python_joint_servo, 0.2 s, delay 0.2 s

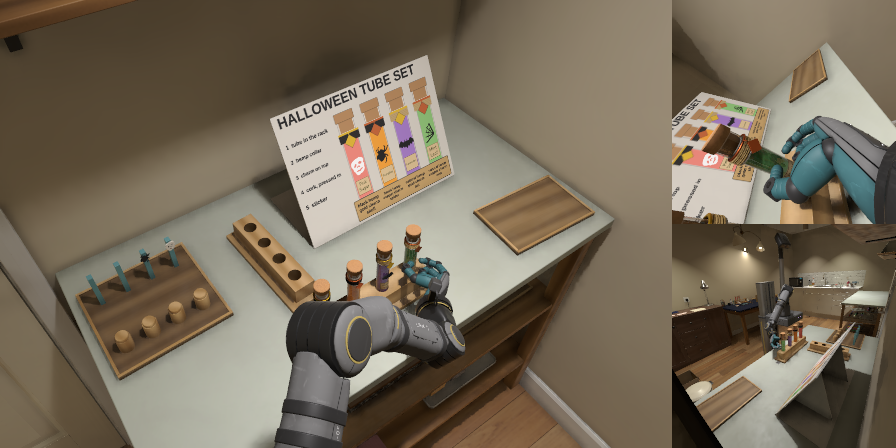R joints 41 62 -33 93 -31 -61 146, 409 -497 93, 100 -1 -6, -3 -93 -37, 11, tips 15 21 90, 15 54 92, 5 36 59. Torso joints 597. Base. Camera -68 28 960, 55 -39 -74, -58 -82 0
arm.servo_j([0.716, 1.084, -0.575, 1.625, -0.539, -1.057, 2.554])
arm.gripper.move(0.011)
arm.move_thumb(0.015, 0.021, 0.090)
arm.move_index(0.015, 0.054, 0.092)
arm.move_middle(0.005, 0.036, 0.059)
torso.move(0.597)
base.move(0.000, 0.000, 0.000)

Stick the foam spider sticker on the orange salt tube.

arm.servo_j([0.718, 1.082, -0.577, 1.629, -0.542, -1.061, 2.554])
arm.gripper.move(0.010)
arm.move_thumb(0.015, 0.023, 0.090)
arm.move_index(0.015, 0.055, 0.092)
arm.move_middle(0.005, 0.036, 0.062)
